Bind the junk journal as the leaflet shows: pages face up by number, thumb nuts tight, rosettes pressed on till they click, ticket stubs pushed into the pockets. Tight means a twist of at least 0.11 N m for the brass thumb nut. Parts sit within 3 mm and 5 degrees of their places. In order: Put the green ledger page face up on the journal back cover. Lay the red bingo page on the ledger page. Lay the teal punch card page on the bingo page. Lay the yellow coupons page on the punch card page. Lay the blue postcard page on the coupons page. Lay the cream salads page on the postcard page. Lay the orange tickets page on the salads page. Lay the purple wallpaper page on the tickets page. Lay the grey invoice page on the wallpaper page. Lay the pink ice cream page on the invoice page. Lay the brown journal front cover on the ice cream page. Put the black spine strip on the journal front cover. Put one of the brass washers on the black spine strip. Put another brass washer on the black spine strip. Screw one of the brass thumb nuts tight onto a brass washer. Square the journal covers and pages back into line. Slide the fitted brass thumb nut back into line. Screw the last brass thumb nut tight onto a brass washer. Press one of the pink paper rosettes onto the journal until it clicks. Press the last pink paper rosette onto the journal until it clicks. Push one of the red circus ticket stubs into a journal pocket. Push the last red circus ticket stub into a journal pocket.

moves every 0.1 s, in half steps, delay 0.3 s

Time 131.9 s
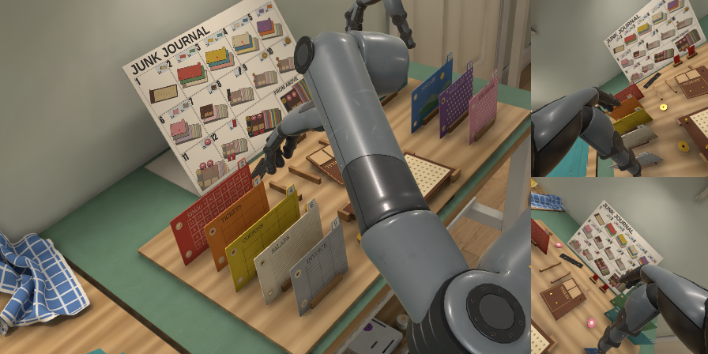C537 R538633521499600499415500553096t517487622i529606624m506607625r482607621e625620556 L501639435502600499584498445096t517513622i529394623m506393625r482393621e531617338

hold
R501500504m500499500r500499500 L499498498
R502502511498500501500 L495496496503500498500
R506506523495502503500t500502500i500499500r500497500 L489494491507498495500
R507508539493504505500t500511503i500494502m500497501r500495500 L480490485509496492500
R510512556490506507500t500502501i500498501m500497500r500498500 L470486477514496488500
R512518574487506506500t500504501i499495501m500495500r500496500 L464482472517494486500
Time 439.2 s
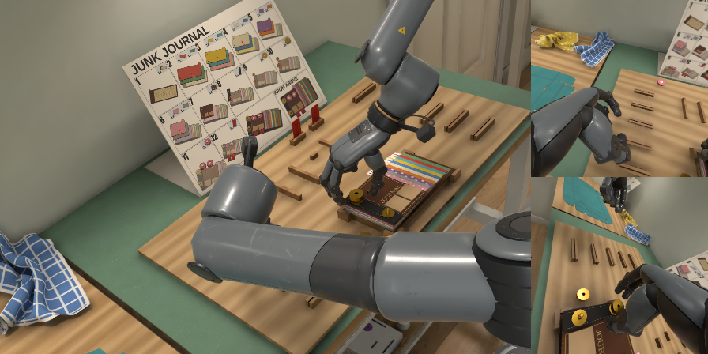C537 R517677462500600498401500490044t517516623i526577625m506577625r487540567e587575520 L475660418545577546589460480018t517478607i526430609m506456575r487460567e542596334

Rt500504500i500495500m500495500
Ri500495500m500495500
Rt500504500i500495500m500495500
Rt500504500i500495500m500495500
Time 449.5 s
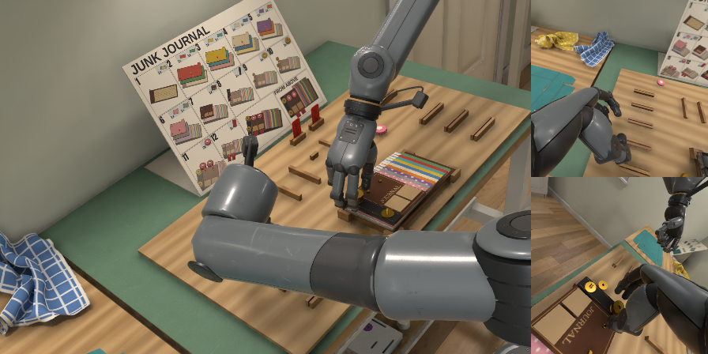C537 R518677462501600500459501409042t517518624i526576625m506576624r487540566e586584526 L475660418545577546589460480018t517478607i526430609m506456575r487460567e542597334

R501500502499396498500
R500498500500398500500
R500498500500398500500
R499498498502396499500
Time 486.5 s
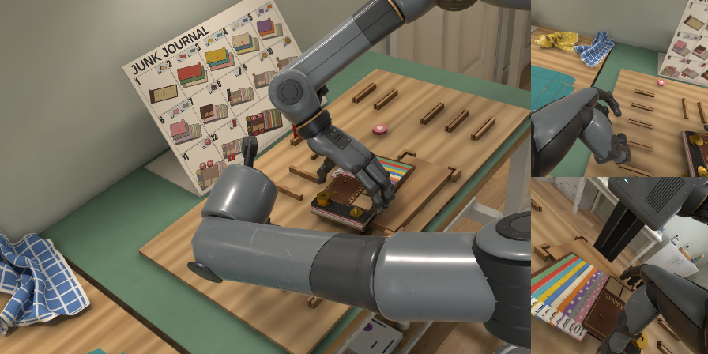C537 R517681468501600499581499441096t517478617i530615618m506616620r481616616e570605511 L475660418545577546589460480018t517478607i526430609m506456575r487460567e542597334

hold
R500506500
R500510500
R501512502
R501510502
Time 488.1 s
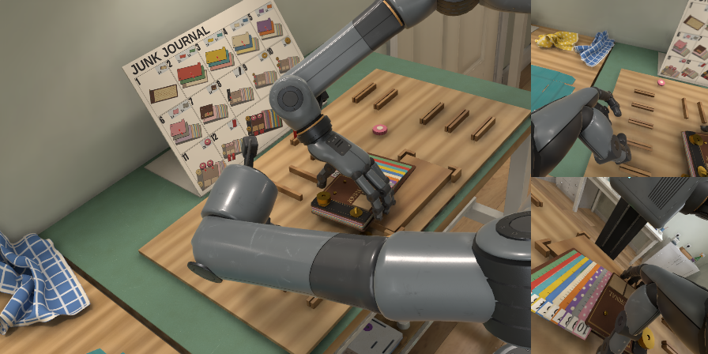C537 R517684469501600499581499441096t517480618i530613620m506614621r481614617e570607510 L475660418545577546589460480018t517478607i526430609m506456575r487460567e542597334

Rt500504503
Rt500504503
Rt500509503i499493503m500497501r500497501
Rt500519504i499487504m500493501r501492501
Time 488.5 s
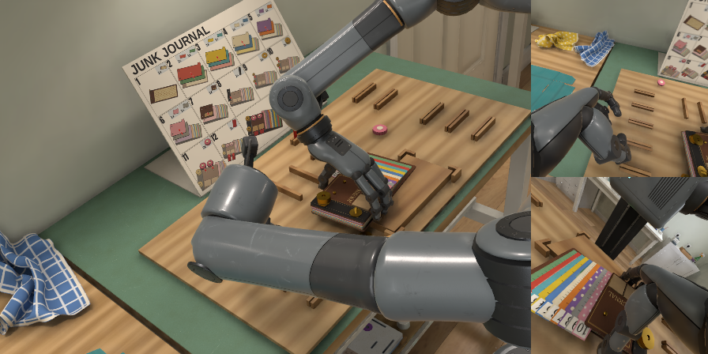C537 R517684469501600499581499441096t517483620i529610622m506610623r482609620e570607510 L475660418545577546589460480018t517478607i526430609m506456575r487460567e542597334

Rt500527505i499482505m500490501
Rt501527505i499483504m500491501r501492501
hold
hold
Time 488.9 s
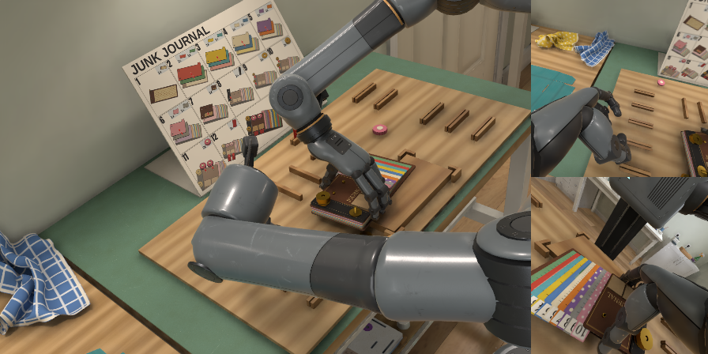C537 R518683468501600500581499441096t516483620i529608623m506605625r482606620e570607510 L475660418545577546589460480018t517478607i526430609m506456575r487460567e542597334

Rt501531507i499482505
Rt501508503i500496502m500496500
Rt501509504m500495500r501492501
Ri499494502
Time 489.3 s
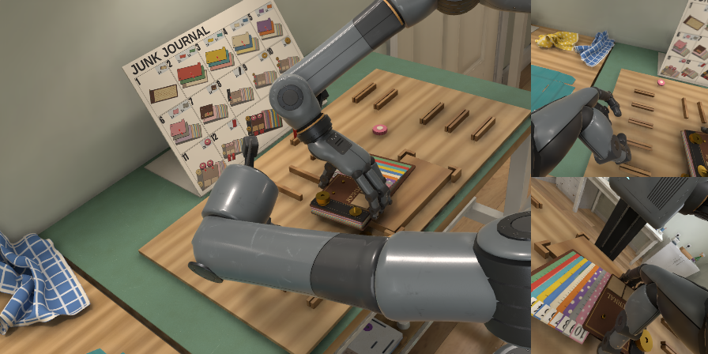C537 R518683468501600500581499441096t516481620i529608623m506604625r482606620e570607510 L475660418545577546589460480018t517478607i526430609m506456575r487460567e542597334

Rt500507503m500495500r501492501
Rt500491495i499494502m500495500
Ri500499500m500495500r501493501
Rm500495500r501494500
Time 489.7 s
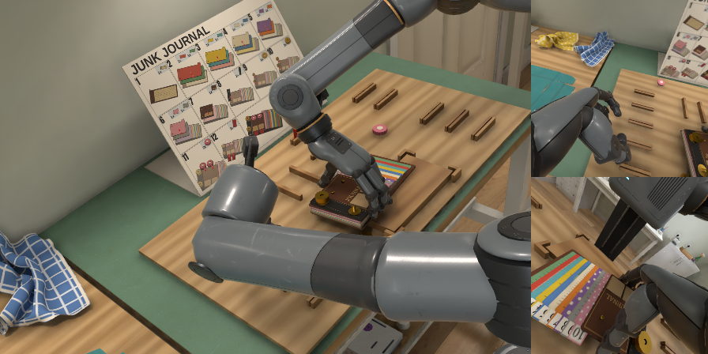C537 R518683468501600500581499441096t517479618i529608623m506602625r482603620e570606510 L475660418545577546589460480018t517478607i526430609m506456575r487460567e542597334

Rm500495500r500495500
Rm500495500r500495500
Rm500495500r500495500
Rm500495500r500495500
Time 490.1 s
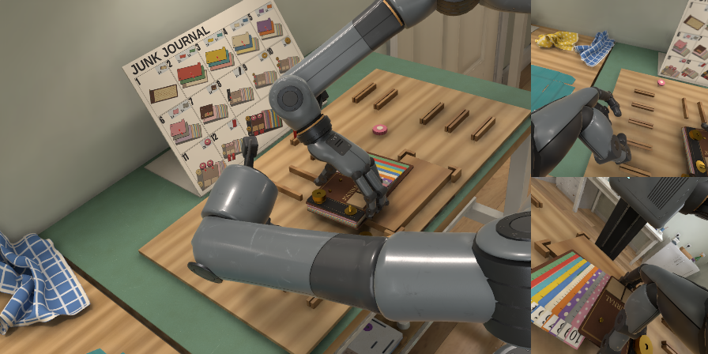C537 R517684468501600500581499441096t517470613i529603625m506596625r483595621e570607510 L475660418545577546589460480018t517478607i526430609m506456575r487460567e542597334

Rm500495501r500495500
Rm500495501r500495500
Rm500495500r500495500
Rm500495500r500495500
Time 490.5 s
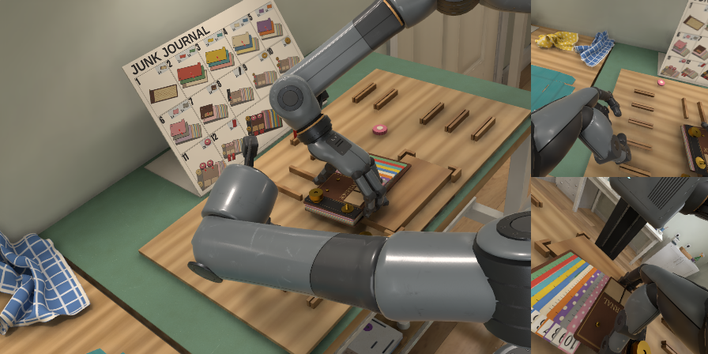C537 R517684469501600499581499441096t517469613i529602625m506591624r484589621e570607511 L475660418545577546589460480018t517478607i526430609m506456575r487460567e542597334

Rm500495500r500495500
Rm500495500r500495500
Rm500495500r500495500
Rm500495500r500495500
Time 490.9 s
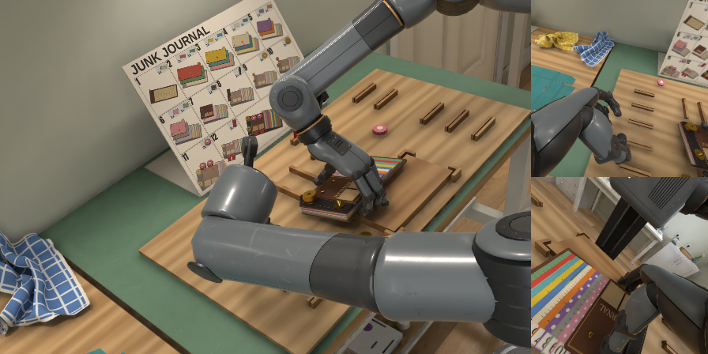C537 R517684469501600499581499441096t517470613i529602625m506585625r484583621e570607511 L475660418545577546589460480018t517478607i526430609m506456575r487460567e542597334

Rm500495500r500495500
Rm500494500r500495500
Rm500494499r500495500
Rm500497499r500495500
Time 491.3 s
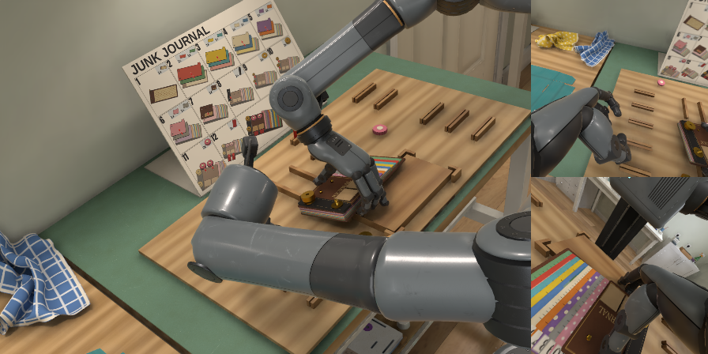C537 R517684469501600499581499441096t517470613i529602625m506579625r485577621e570607510 L475660418545577546589460480018t517478607i526430609m506456575r487460567e542597334

Rt500507504i500497501m500498499r499510500
Rt499516508i499491502m500496499
Rt499521510i499488503m500494499r499510500
Rt500497498i500502499m500499500r500496500
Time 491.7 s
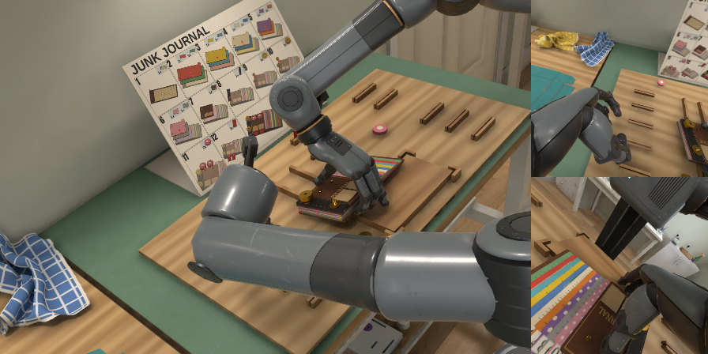C537 R517684468501600499581499441096t517470613i529602625m506574624r485572621e570607510 L475660418545577546589460480018t517478607i526430609m506456575r487460567e542597334

Rt501495497i500503498m500496501r500495500
Rt501499499i501505498m500496501r500495500
Rt500503501i500500499r500495500
Rt500502501i500497500m500494500r500495500
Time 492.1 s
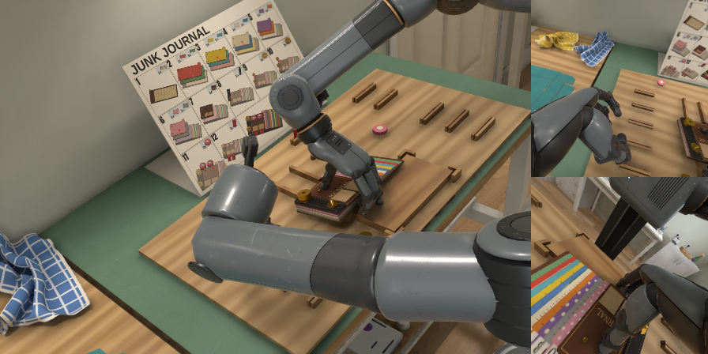C537 R517684469500600500581500441085t516481619i528595627m506571624r484580621e570607511 L475660418545577546589460480018t517478607i526430609m506456575r487460567e542597334

Rt500505503m500494500r500495500
Rt500506503i500497499m500494499r500495500
Rt500507503i500497499m500493499r500495500
Rt500508503i500497500m500494500r500495500
